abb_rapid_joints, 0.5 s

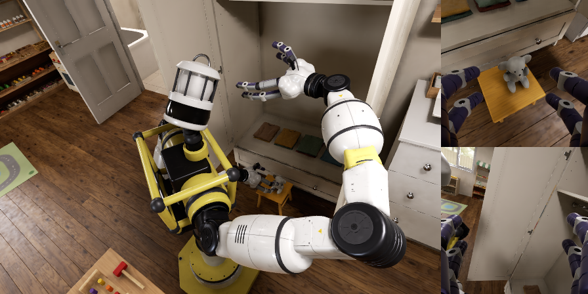R joints 141 41 -107 107 27 46 172, 449 57 1346, -30 95 -7, 89 30 34, 202, tips 29 -117 235, 29 116 235, -29 116 235, -29 -116 235. L joints -24 -6 -18 130 -26 -61 107, 539 217 392, 73 5 -68, 8 -100 0, 137, tips 29 81 235, 29 -81 235, -29 -81 235, -29 81 235. Torso joints 380. Camera -26 -825 1881, 19 70 -68, 91 -39 -15
T_ROB_R: MoveAbsJ [140.8,40.9,-106.9,106.5,27.4,46.2,172.4], vmax, fine, tool0;
T_ROB_R: g_MoveTo 201.7;
T_ROB_R: Set_thumb [29.5,-116.6,234.7];
T_ROB_R: Set_index [29.5,116.4,234.7];
T_ROB_R: Set_middle [-29.5,116.4,234.7];
T_ROB_R: Set_ring [-29.5,-116.4,234.7];
T_ROB_L: MoveAbsJ [-23.7,-5.8,-18.3,129.6,-25.8,-60.6,106.6], vmax, fine, tool0;
T_ROB_L: g_MoveTo 136.8;
T_ROB_L: Set_thumb [29.5,81.5,234.6];
T_ROB_L: Set_index [29.5,-81.0,234.9];
T_ROB_L: Set_middle [-29.5,-80.9,234.9];
T_ROB_L: Set_ring [-29.5,80.9,234.9];
Set_torso [380.4];

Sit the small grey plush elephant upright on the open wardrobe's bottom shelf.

T_ROB_L: MoveAbsJ [-15.9,-5.3,-15.3,117.4,-23.5,-56.1,108.6], vmax, fine, tool0;
T_ROB_L: g_MoveTo 137.0;
T_ROB_L: Set_thumb [29.5,81.6,234.6];
T_ROB_L: Set_index [29.5,-81.3,234.9];
T_ROB_L: Set_middle [-29.5,-81.3,234.9];
T_ROB_L: Set_ring [-29.5,81.2,234.9];
